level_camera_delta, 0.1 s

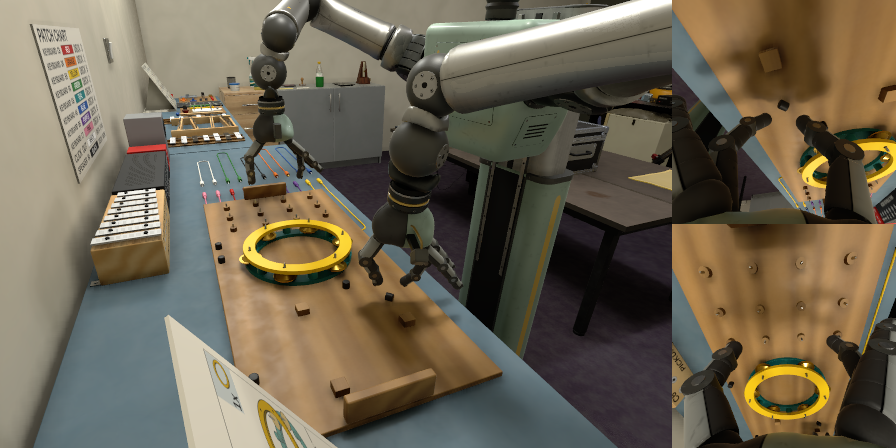R -145 302 903, 0 100 0, 93 0 35, 100, tips 0 -60 145, 23 100 131, 0 58 147, -23 103 129. L 93 361 548, -7 98 17, -100 -6 -4, 28, tips 0 23 145, 23 -102 129, 0 -22 147, -23 -102 130. Base. Camera 1239, 0 43 90, 100 0 0

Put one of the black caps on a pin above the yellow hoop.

R500500500500500500501t500500500i500503497m500500500r500500500 L500503500493516498501t500499500i500500500m500501501r500500500 B500500500
